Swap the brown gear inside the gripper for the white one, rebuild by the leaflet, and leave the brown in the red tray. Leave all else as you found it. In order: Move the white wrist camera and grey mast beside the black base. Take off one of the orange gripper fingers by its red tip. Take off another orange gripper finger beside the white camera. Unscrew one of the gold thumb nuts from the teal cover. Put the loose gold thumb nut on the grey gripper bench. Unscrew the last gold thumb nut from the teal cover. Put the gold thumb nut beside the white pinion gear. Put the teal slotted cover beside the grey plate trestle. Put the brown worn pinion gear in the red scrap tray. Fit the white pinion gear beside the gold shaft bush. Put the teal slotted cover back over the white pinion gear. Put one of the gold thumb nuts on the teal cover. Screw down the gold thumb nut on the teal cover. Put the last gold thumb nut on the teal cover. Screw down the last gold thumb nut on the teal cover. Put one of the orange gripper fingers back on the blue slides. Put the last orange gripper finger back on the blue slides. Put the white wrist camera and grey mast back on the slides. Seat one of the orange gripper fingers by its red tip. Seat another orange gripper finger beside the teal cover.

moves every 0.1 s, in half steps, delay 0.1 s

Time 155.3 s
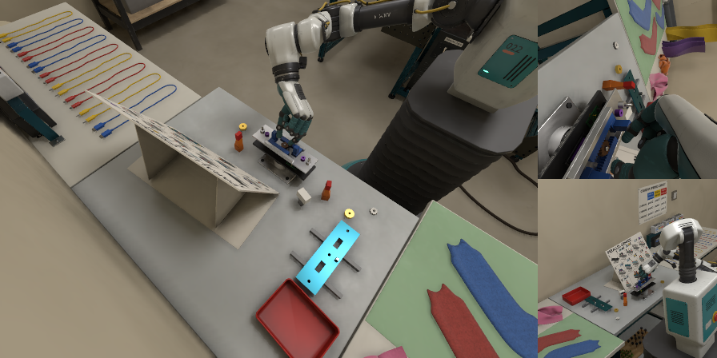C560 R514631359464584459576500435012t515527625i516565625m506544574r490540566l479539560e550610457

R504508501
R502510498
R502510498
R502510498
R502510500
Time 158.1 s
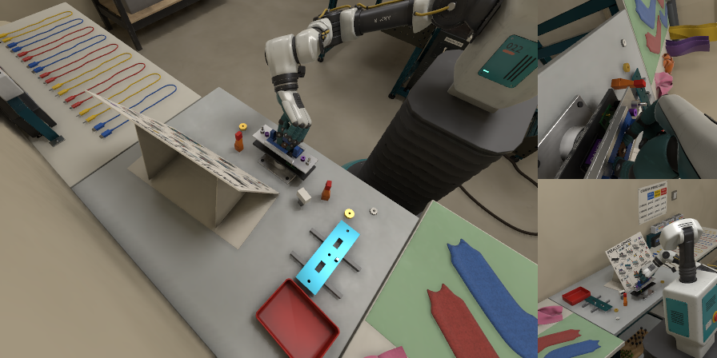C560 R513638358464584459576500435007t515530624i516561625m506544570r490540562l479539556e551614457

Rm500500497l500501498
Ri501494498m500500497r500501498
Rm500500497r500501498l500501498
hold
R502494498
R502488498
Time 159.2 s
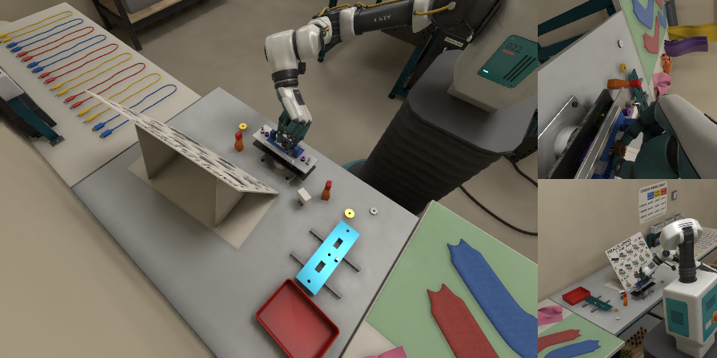C560 R513634358464584459576500435007t515531624i516561625m506544565r490541558l479540553e550613457

R502472498500502500500
R501472494
R493480478500506500500
R480494461500512500500
R470512442500520500500
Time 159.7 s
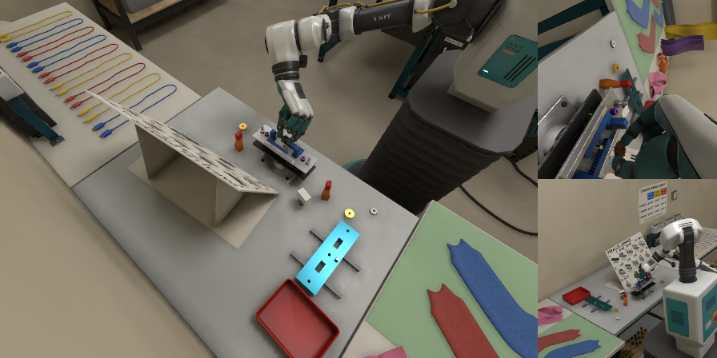C560 R513629357463584459575500433007t515531624i516561625m506544565r490541558l479540553e549613454

R466524439500522500500
R474530449500520500500
R484526470
R494516489502506502500
hold
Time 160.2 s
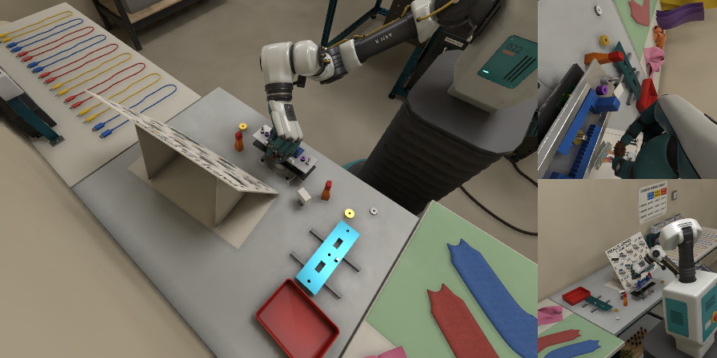C560 R506635345459584465564499423007t515531624i516561625m506544565r490541558l479540553e553630432

hold
hold
hold
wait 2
R502496498
hold
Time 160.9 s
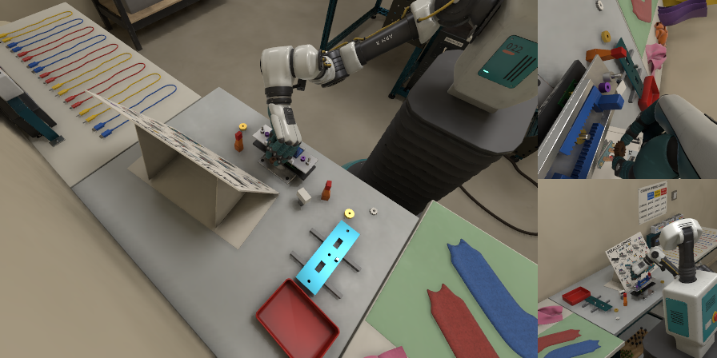C560 R505636345458584466564500423007t515531624i516561625m506544565r490541558l479540553e554631430

hold
hold
B500501502
B503506512
B508515529
B512524547
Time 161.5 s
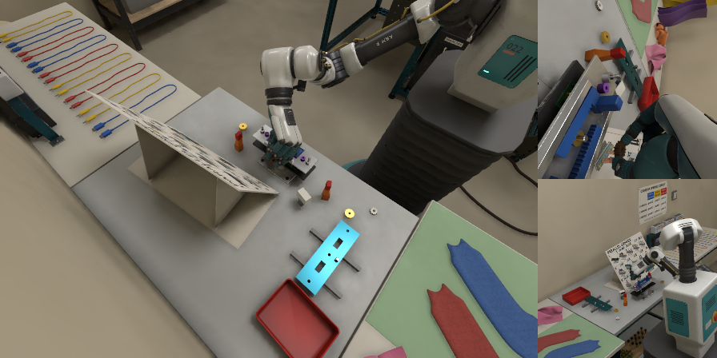C560 R506636343458584465565500424007t515531624i516561625m506544565r490541558l479540553e554631428

B515530559
B516532563
B515529558
B512524547
B507514529
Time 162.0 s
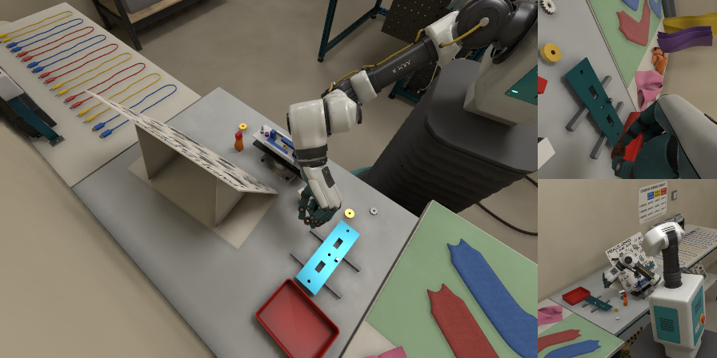C560 R527636299466584458578501437007t515531624i516561625m506544565r490541558l479540553e557631393

hold
hold
R499498504
hold
R508496493500500500500
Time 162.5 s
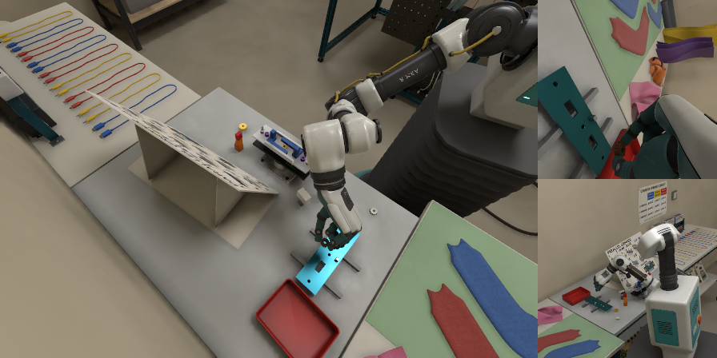C560 R533636291468584456581500441007t515531624i516561625m506544565r490541558l479540553e559631386

hold
hold
hold
hold
hold
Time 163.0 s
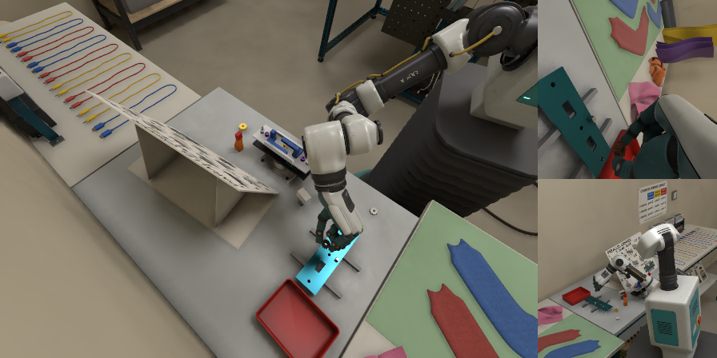C560 R534636290468584456581500441007t515531624i516561625m506544565r490541558l479540553e559631385

hold
R497500485
R488502469500502500500
R478508444
R469514428500504500500
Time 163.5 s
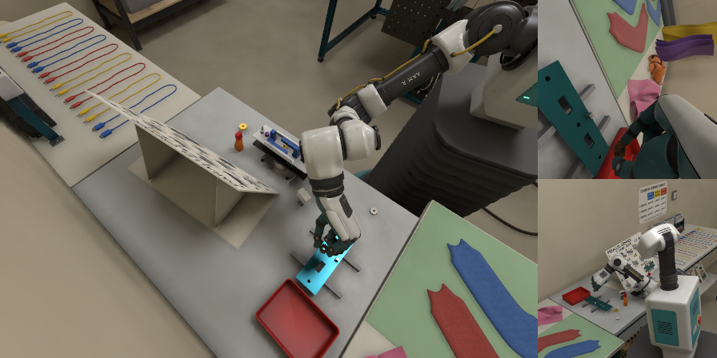C560 R532637286468584456581500441007t515531624i516561625m506544565r490541558l479540553e561632381

R461520416500506502500
R456524411500508502500
R456522404500508502500
R458522401500508502500
R465520406
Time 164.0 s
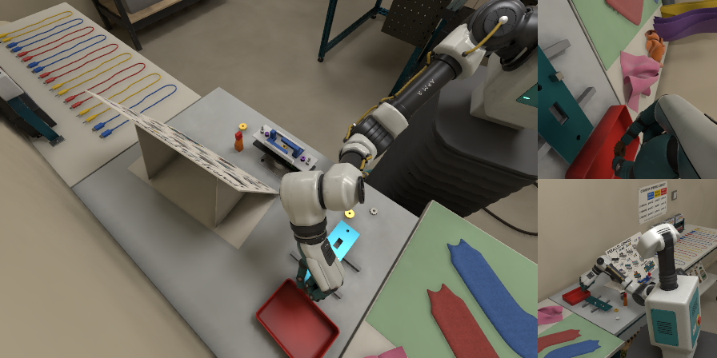C560 R522643265467584458578500437007t515531624i516561625m506544565r490541558l479540553e567628356

R472520420500504502500
R478514442
R484508460499504504500
R492500480
hold
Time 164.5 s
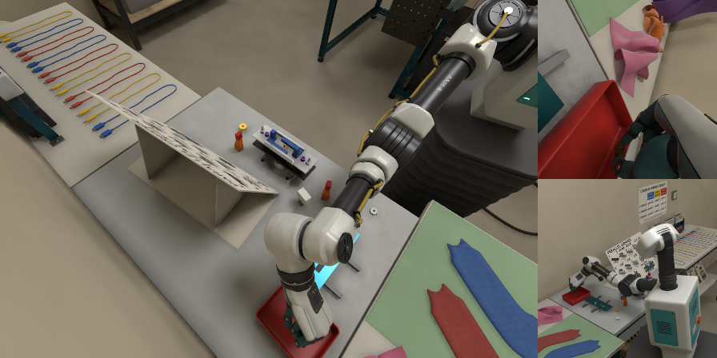C560 R515648249465584459576500435007t515531624i516561625m506544565r490541558l479540553e569611337

hold
hold
hold
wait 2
R505496503
hold
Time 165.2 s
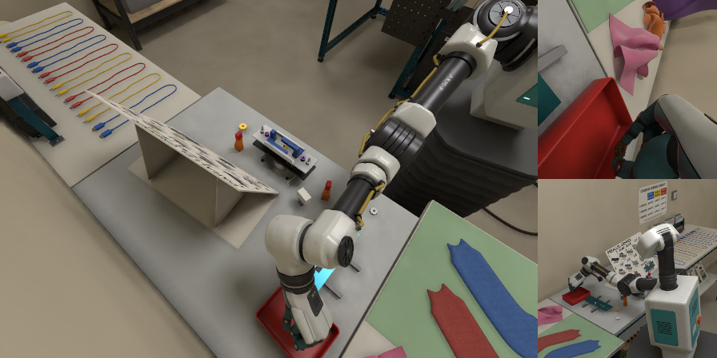C560 R515647248464584459576501435007t515531624i516561625m506544565r490541558l479540553e570609336

hold
hold
R504504509498502498500
R505514515498506498500
R503528515
R502530509
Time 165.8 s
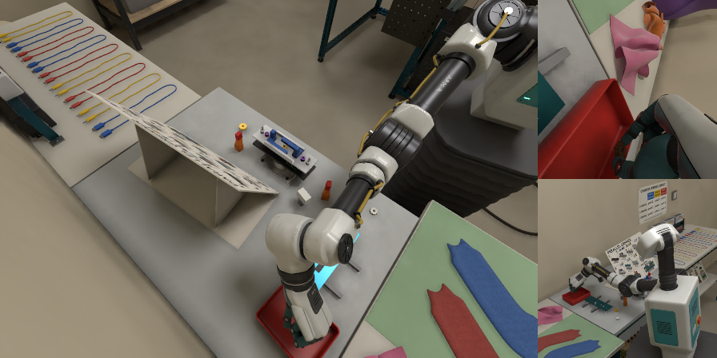C560 R515649250464584459575500434007t515531624i516561625m506544565r490541558l479540553e570612338

R501530504
R501528504
R501518504
hold
R503496503
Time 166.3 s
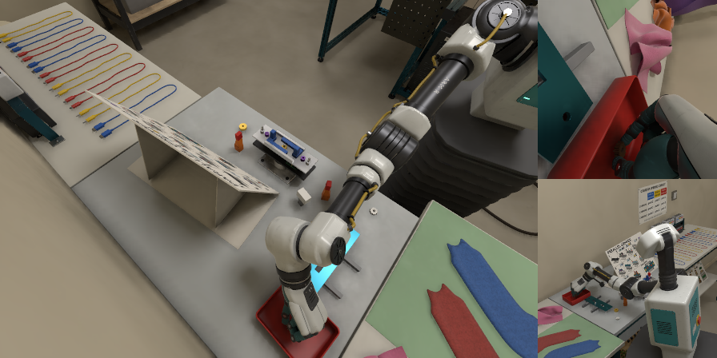C560 R515657251464584460574499433007t515531624i516561625m506544565r490541558l479540553e570615339

hold
hold
Rt500503499i500496499
Rt501500500i500499500
R504494501t500498500i500502500
Rt500496500i500504500
